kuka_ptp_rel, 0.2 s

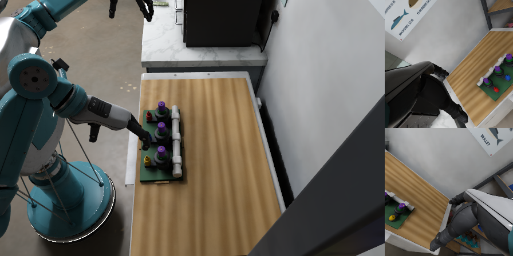R joints 112 45 -57 99 -104 108 -133, 508 -244 387, 0 0 -100, 100 0 0, 96, tips 15 -12 123, 21 106 124, 4 106 125. L joints 119 41 -56 106 84 -115 60, 449 203 413, 0 0 -100, -100 0 0, 96, tips 15 12 123, 21 -106 124, 4 -106 125. Torso joints 278. Base. Camera 674 -580 900, -1 60 -80, 100 6 3

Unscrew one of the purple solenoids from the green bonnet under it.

R: PTP_REL {A1 0.16, A2 -0.14, A3 0.01, A4 0.19, A5 0.06, A6 0.21, A7 0.28}
L: PTP_REL {A1 0.00, A2 0.30, A3 0.17, A4 0.26, A5 0.18, A6 -0.04, A7 0.02}
SET_base({forward 26.5, left -20.2, turn_left 2.28})
